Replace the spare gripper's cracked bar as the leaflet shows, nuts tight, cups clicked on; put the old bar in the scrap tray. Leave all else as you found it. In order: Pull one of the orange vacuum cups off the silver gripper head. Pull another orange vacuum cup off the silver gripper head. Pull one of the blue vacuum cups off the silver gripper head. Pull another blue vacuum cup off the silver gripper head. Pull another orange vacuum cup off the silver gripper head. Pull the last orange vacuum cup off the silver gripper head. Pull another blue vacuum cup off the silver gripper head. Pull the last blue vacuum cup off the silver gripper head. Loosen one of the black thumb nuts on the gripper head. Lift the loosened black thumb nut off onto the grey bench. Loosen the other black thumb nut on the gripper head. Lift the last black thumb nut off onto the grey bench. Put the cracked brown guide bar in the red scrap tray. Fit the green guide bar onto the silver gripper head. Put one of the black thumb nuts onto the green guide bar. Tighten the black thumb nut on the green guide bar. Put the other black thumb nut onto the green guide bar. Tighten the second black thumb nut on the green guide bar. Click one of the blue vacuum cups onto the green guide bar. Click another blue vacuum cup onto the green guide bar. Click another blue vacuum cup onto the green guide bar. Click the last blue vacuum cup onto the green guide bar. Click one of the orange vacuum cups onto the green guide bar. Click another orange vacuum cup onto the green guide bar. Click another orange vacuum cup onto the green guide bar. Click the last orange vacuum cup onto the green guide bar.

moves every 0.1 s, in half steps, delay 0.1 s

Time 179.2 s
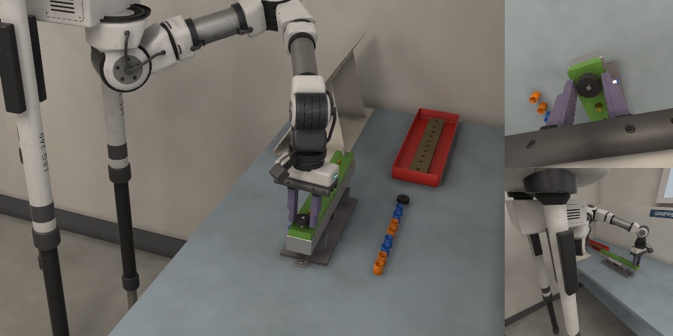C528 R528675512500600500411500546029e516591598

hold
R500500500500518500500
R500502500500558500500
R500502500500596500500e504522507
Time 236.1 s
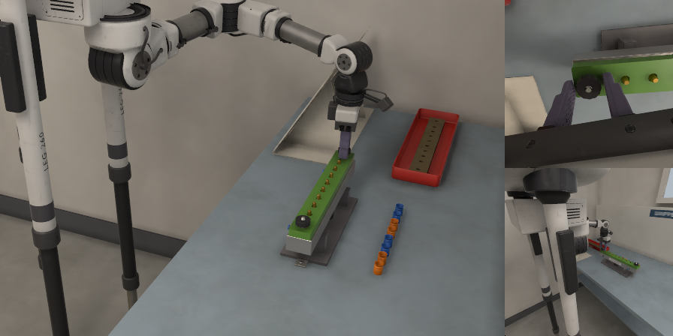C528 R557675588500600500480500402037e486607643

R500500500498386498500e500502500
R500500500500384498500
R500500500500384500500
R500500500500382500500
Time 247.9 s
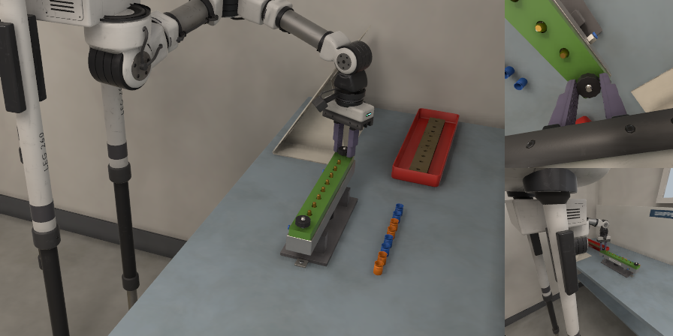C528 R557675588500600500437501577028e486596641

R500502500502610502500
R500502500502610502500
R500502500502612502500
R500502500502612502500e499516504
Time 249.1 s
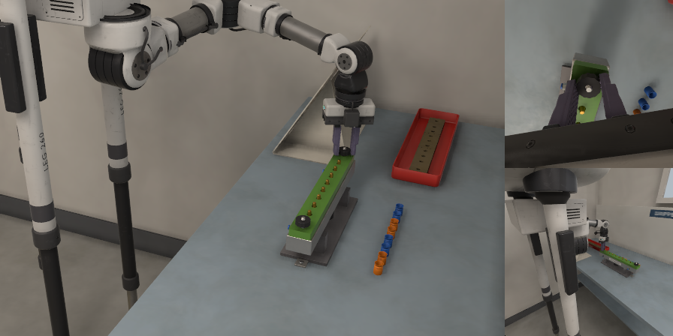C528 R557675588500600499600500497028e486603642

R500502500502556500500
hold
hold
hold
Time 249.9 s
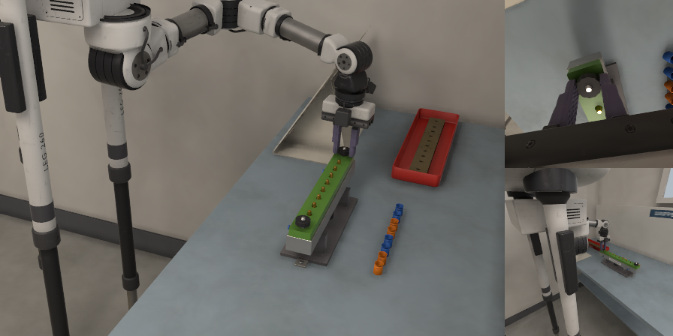C528 R557675588500600500588500452028e486604643

R500502500500540500500
R500502500500540500500
R500502500500538500500
R500502500500538500500
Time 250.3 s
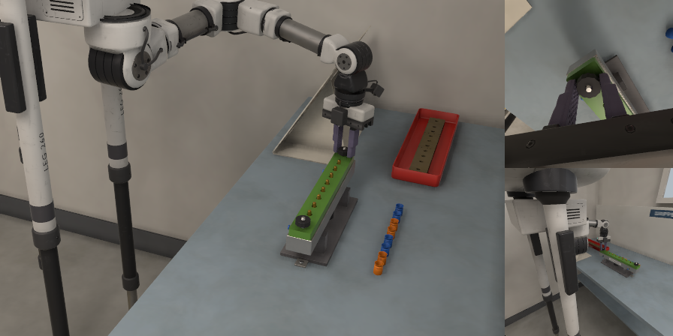C528 R557675588500600500572500430028e486606643

R500502500502540500500
R500502500502540500500
R500502500502540500500
R500502500500540500500
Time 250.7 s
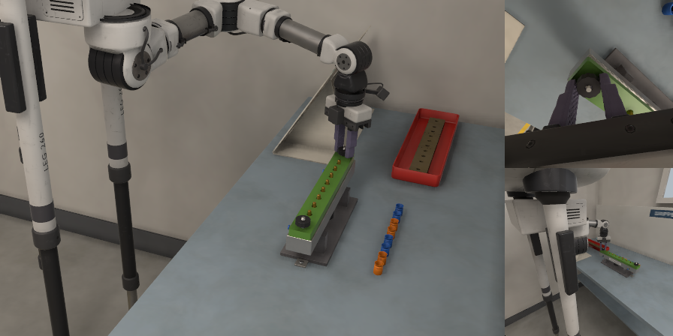C528 R557675588500600500551499414028e486606643

R500502500502542500500
R500502500502540502500
R500502500500532502500
R500502500500524500500
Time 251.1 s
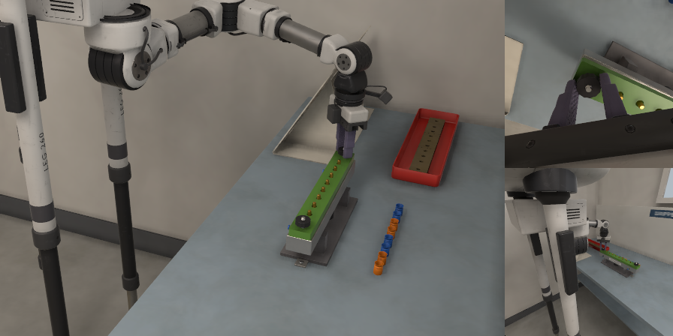C528 R557675588500600500528500404029e486606643

R500502500500518500500
R500500500500516500500
R500500500500516500500
R500500500500516500500
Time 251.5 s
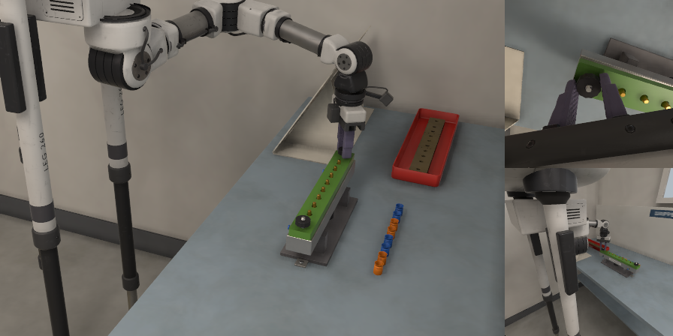C528 R557675588500600500517500401029e486606643

R500500500500516500500
R500500500500514500500
R500500500500514500500
R500500500500514500500
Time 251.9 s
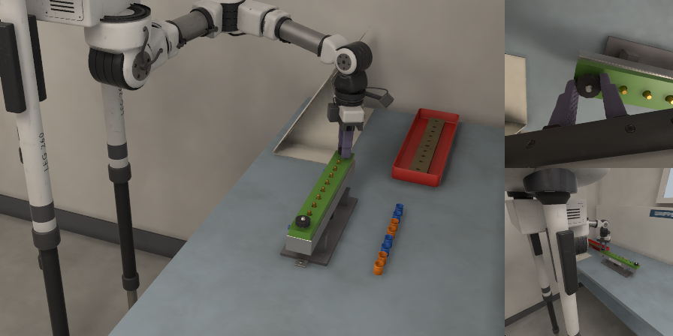C528 R557675588500600500508500400029e486607643

R500500500500516500500
R500500500500516500500
R500500500500524500500
R500500500502534500500
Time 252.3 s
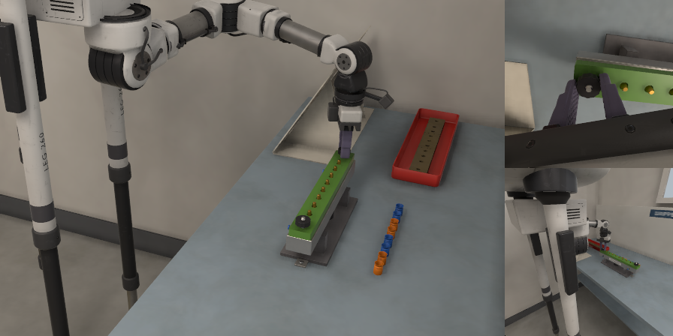C528 R557675588500600499498499400028e486607643

R500500500502540500500
R500500500500540500500
R500500500500540500500
R500500500500540500500
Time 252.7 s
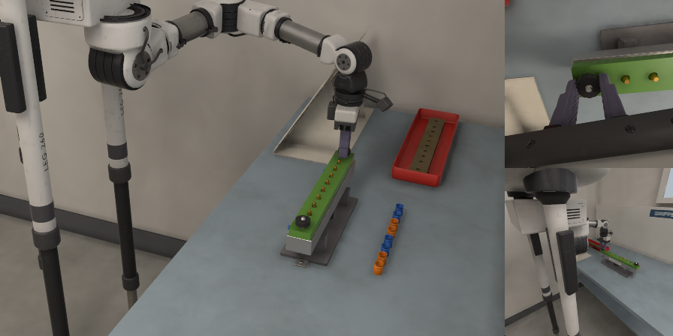C528 R557675588500600500473500404027e486607643

R500500500500492500500
hold
hold
hold
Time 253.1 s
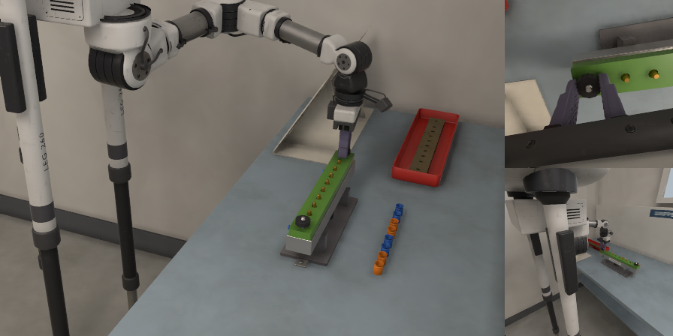C528 R557675588500600500472500404027e486607643

hold
R500500500500496500515
R500500500500496500507
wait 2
R500492500
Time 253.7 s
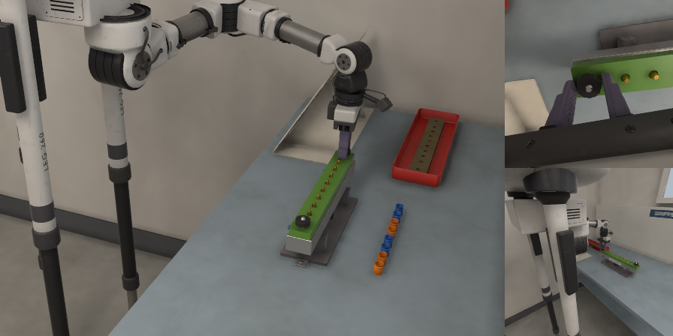C528 R557675588500600500473500404034e486607643

R504468497500496500500
R514450489500482500500
R539452472500444500500
R564470454500406500500
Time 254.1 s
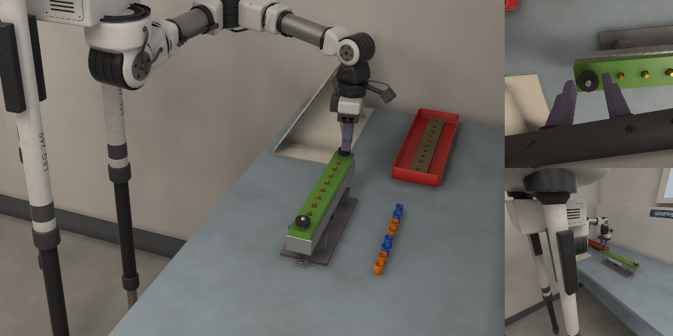C528 R559669587500600500481500402034e486604642

R578488443500386500500
R580500441500384498500
R578512443500384498500
R575528446500386498500
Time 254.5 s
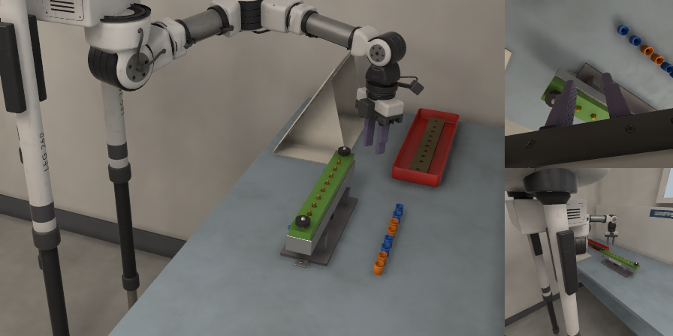C528 R574667576500600500554500416034e499601631

R568552452500400498500
R555574460500424498500
R540590474500458498500
R523594485
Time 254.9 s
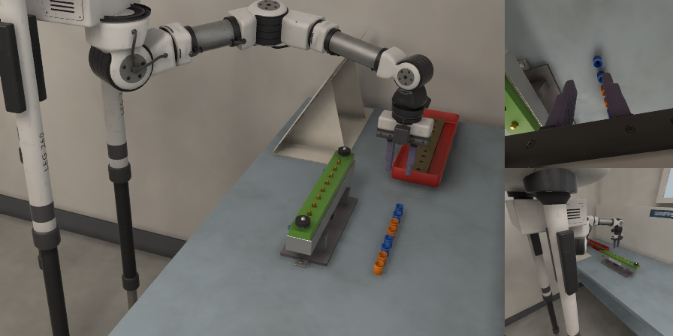C528 R586678567499600500593501464034e510606617

R511586494
R504568497
R500538500
hold
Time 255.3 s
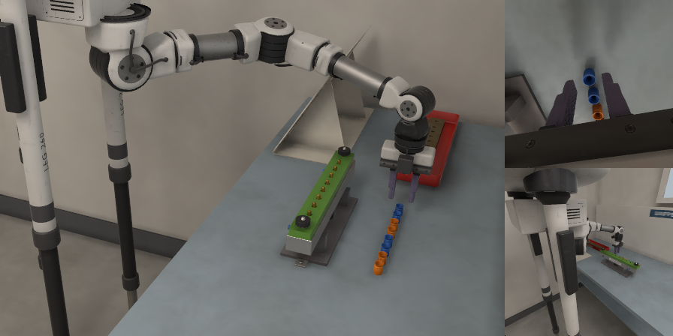C528 R588693565500600501594500466034e514615612

hold
hold
R500516500
R500530498
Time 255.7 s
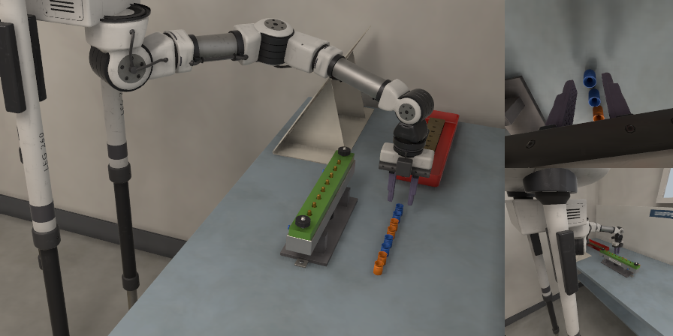C528 R588694565500600500594500466034e513616612

R500538498
R500530498
R500518498498500500500
hold
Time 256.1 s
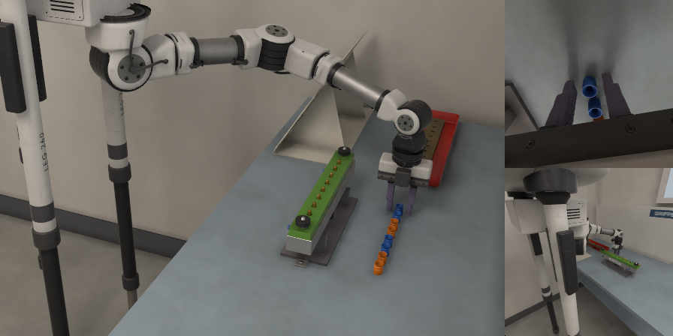C528 R588700565500600500594500466034e514619612

hold
hold
R500500500500500500466
hold
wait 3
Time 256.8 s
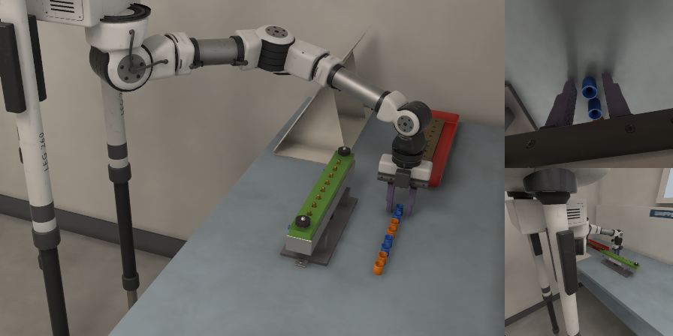C528 R588701565500600500594500466027e514620612

hold
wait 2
R500486500
R500460500
R498430500
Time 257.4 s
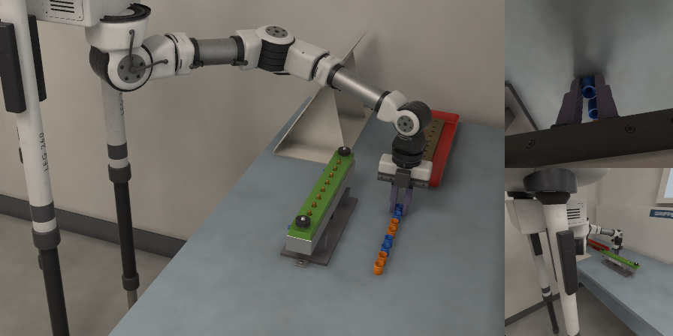C528 R588700565500600500594500466017e514619612

R496406501
R487396505
R471392510
R449406519
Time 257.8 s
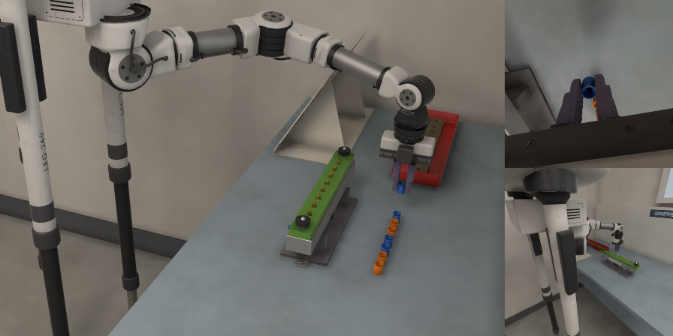C528 R587683565500600500594500466017e512610614

R426424529
R409452535
R400476539500502502500
R399492537
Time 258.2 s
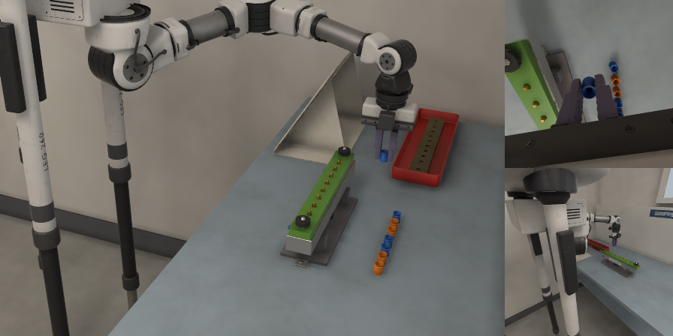C528 R574667570501600500594499466017e503600626

R407500533
R428510527
R453524518
R477528509
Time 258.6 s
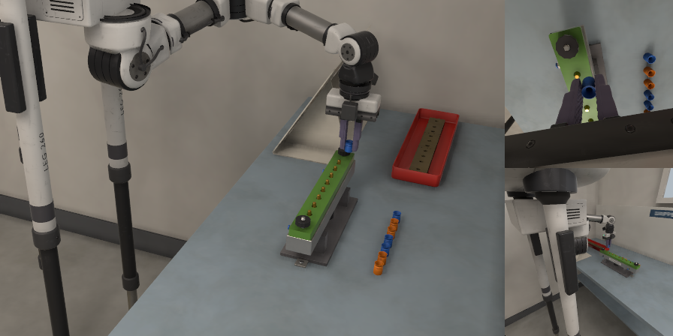C528 R556666577501600500594500465017e490596638

hold
R498504500
hold
hold
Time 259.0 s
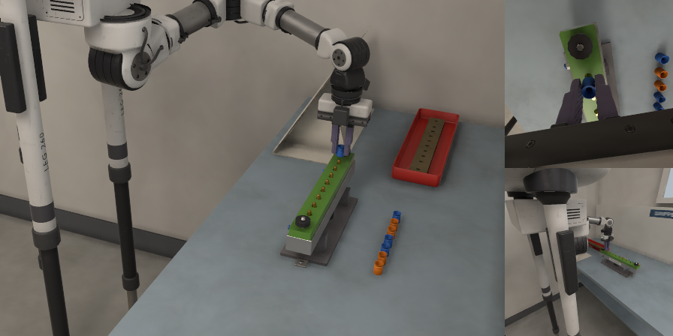C528 R553670578500600500594500465017e488598640

R500508500
R500516500
R500522500500502500500
R500522500
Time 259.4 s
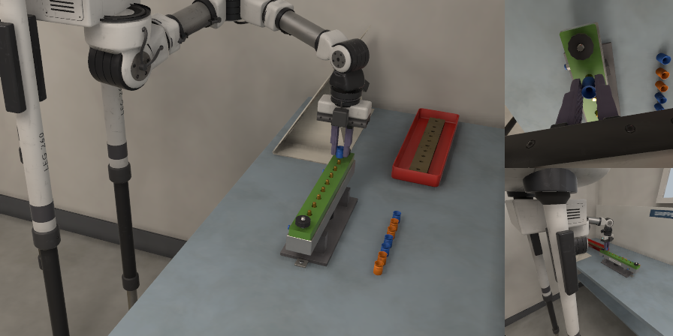C528 R553671578500600500594500465017e488598640

R500522500
R500524502
R500524502
R500520502
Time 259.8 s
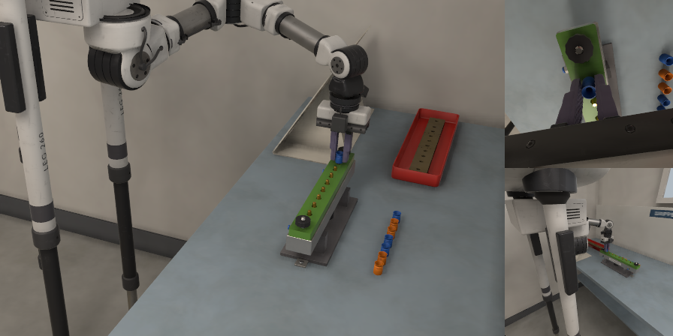C528 R553675578500600500593500464017e489600640

R500510502
R500502502
hold
hold
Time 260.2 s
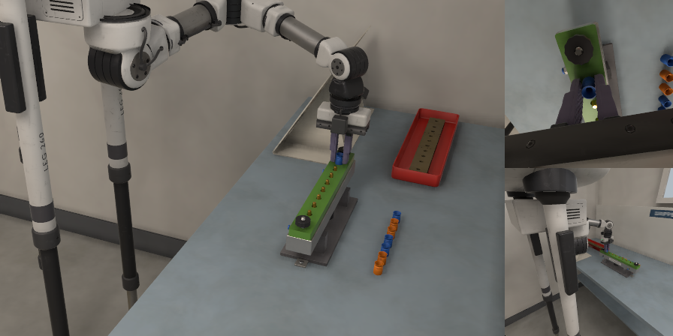C528 R553675578500600500593500464017e489600640

R500500500
hold
hold
hold
R500500500500500500517
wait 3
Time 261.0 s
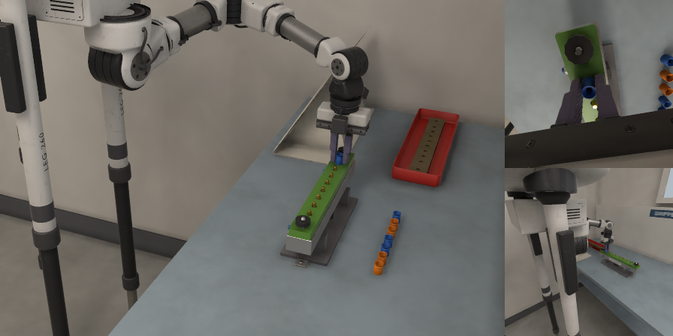C528 R553675578500600500593500464024e489600640

R500498500
R502482500
R505460497
R527452484
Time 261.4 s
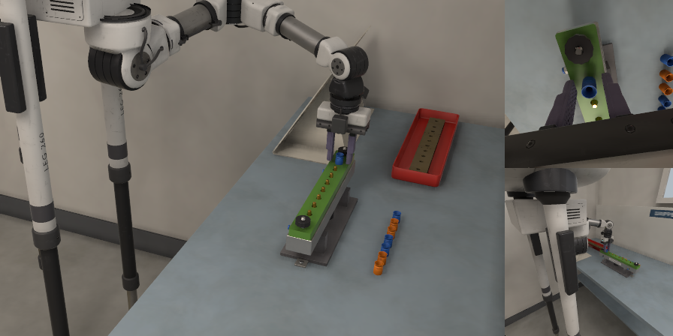C528 R553674578500600500593500464034e489600640

R556462464
R579480447
R588494439
R588512441
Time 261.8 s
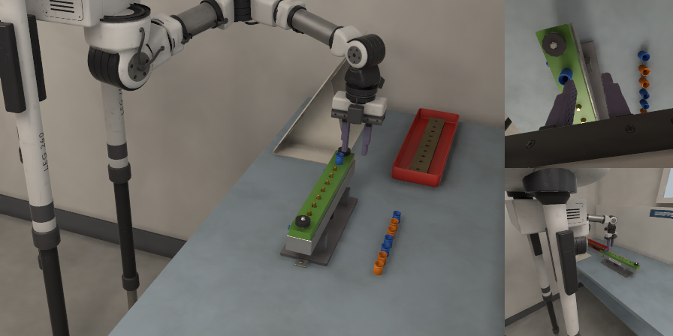C528 R562667572500600500593500464034e496597633

R585526444
R574552452
R561574461
R542588475
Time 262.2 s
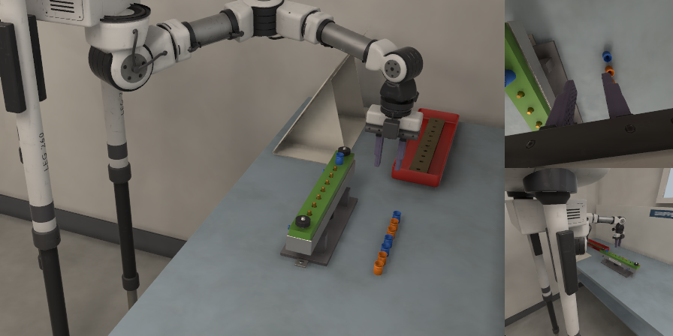C528 R579671561499600500593501464034e510602617

R525588485
R511580494
R504568497
R502544500
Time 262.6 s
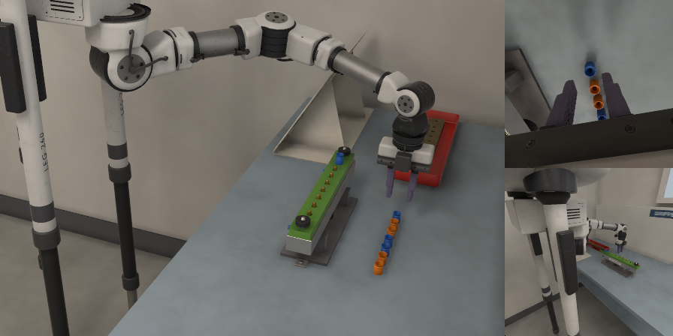C528 R585688557499600500593501464034e514612610

hold
hold
hold
hold
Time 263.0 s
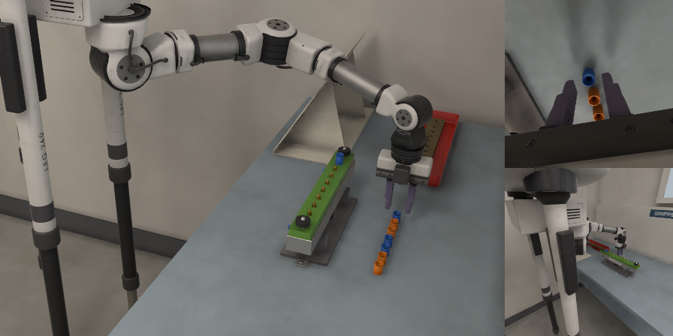C528 R585694557500600500593500464034e515615610

R500516500
R498530500
R498538500
R500530500
R500520500
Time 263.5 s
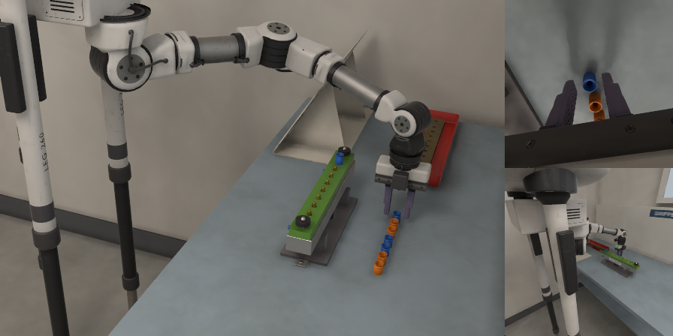C528 R585698557500600500593500464034e515617610

hold
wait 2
R500498500500500500466
hold
hold
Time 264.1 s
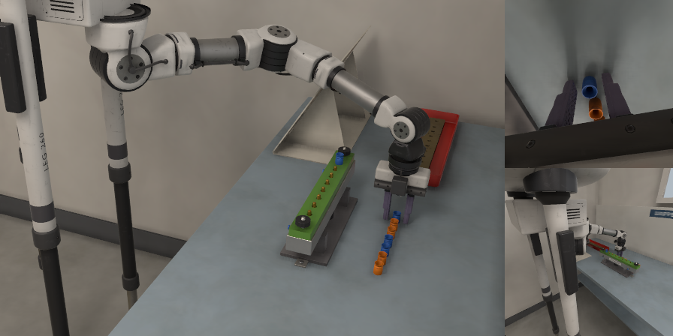C528 R585700557500600500593500464034e515619609

hold
hold
hold
R500486500
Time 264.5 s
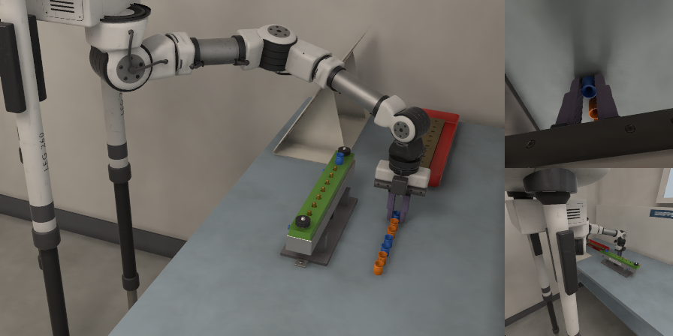C528 R585700557500600500593500464017e515618609

R500462500
R498430500
R496408501
R487394505
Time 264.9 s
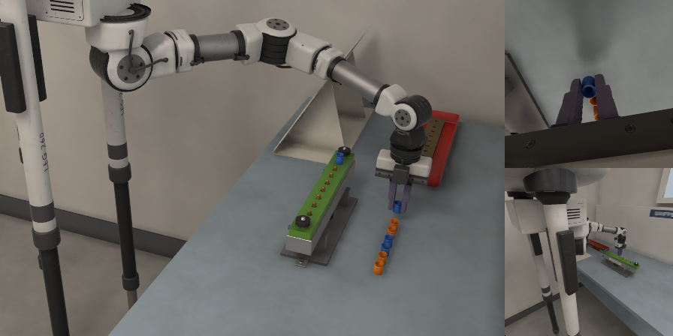C528 R585691557500600500593500464017e515615610

R471394510500500500500
R449406519
R426424527
R409452533
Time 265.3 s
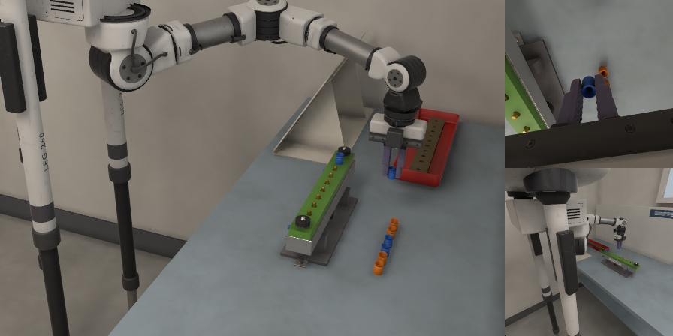C528 R578671560501600500593499464017e510603616

R397476537
R397494537
R407500535
R428510527
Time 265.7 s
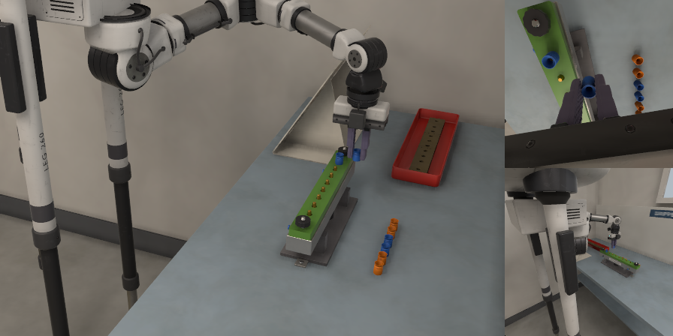C528 R558666567501600500593499464017e498596631

R455524517
R477528509
R492518502
hold
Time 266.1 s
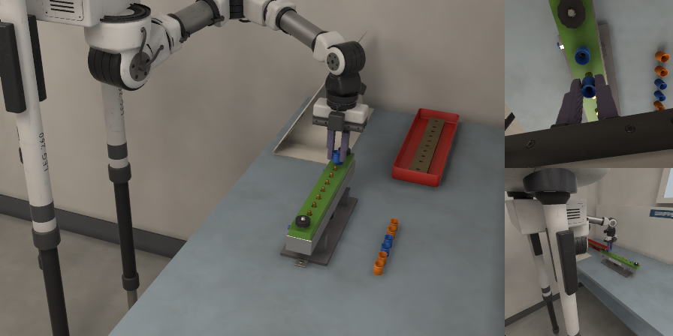C528 R550670570500600500593500464017e491596637

hold
hold
R502508500
R502516502
R502520502
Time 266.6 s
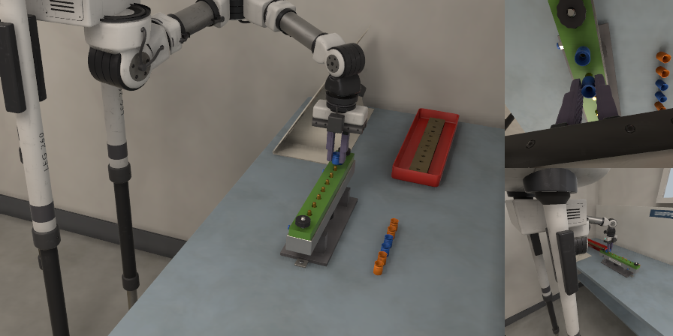C528 R550671570500600500593500464017e491597637

R502520502
R500522500
R502526502
R502526502
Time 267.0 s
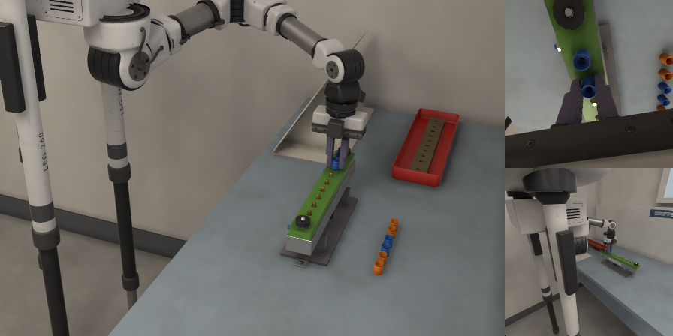C528 R550674570500600500593500464017e492598637

hold
R502510502
R502504502
R502502502
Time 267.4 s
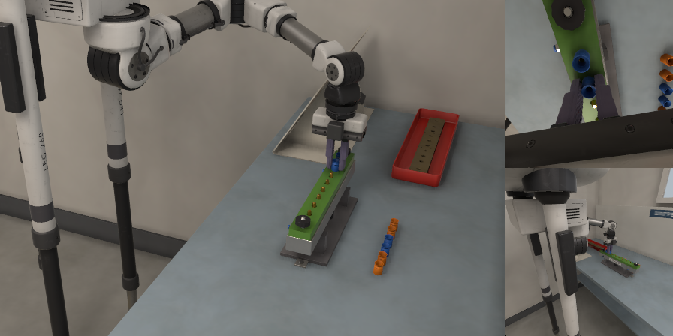C528 R550675570500600500593500464017e492599637

hold
hold
R502502502500500498517
hold
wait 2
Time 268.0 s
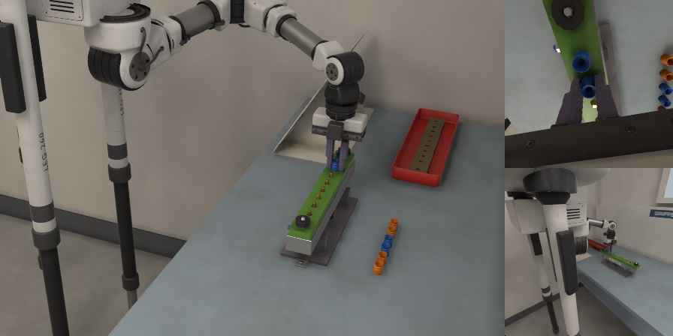C528 R550675570500600500593500464017e492599637

hold
hold
R500486498
R503460495
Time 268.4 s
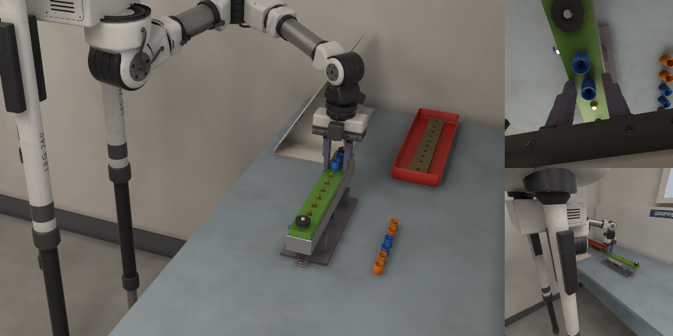C528 R550675570500600500593499464034e492599637

R516448476
R538458445
R557478417
R566492405
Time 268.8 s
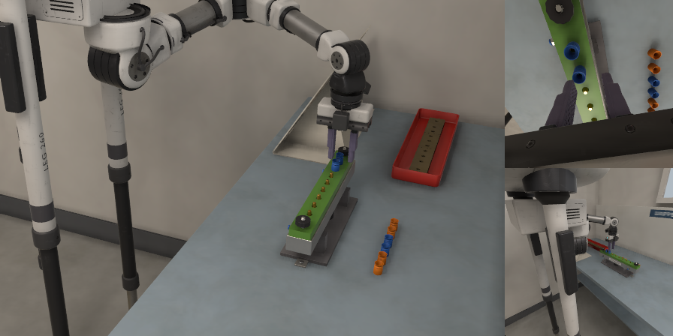C528 R553667566501600500593499464034e495596633

R566502403
R566512403
R561532410
R556558421
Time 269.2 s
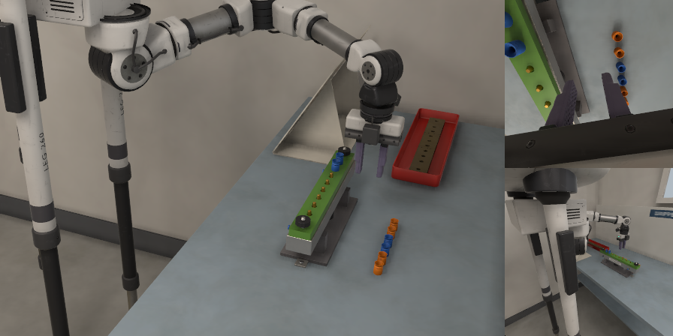C528 R566667546500600500593500464034e510598616

R543580442
R529594461
R516592480
R509582492
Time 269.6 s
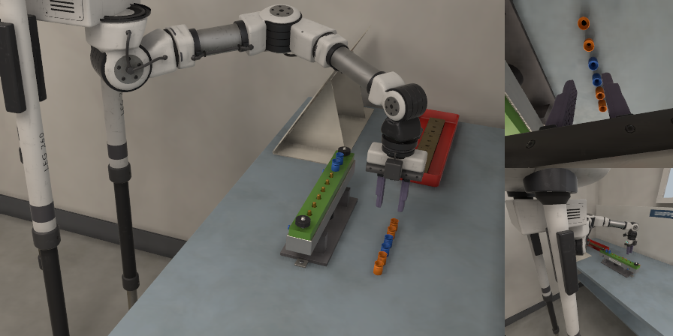C528 R575681534500600500593500464034e518607602

R504556497
R500528502
hold
hold
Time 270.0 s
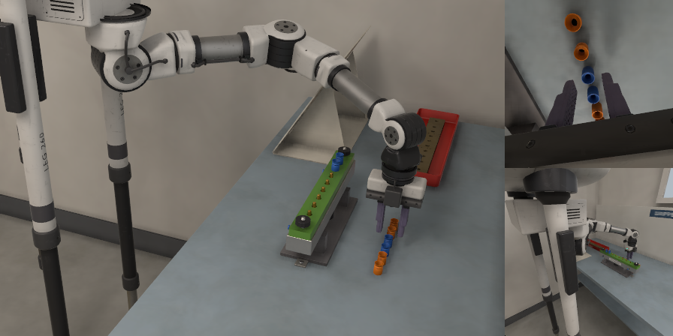C528 R576693532500600500593500464034e519613600

hold
R500516500
R500530500
R498538500
